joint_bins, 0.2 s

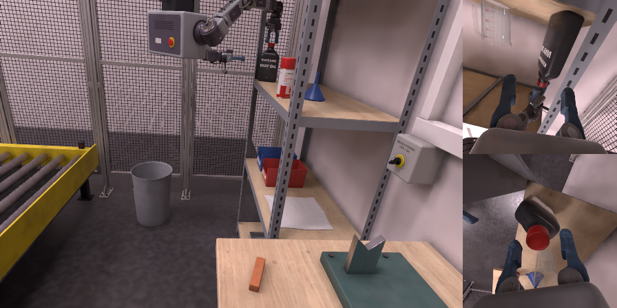R joints 136 2 -2 51 3 -85 -85, 515 -246 1467, 0 0 -100, 98 -18 0, 61. L joints 104 -5 39 109 -56 58 -92, 378 -143 1355, 65 -76 0, 76 65 0, 72. Torso joints 803. Base. Camera -973 -1262 1468, 71 59 -39, 67 -74 8

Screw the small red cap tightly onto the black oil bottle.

136 129 126 134 127 126 127 216 128 128 128 128 128 128 128 255 128 128 128 128
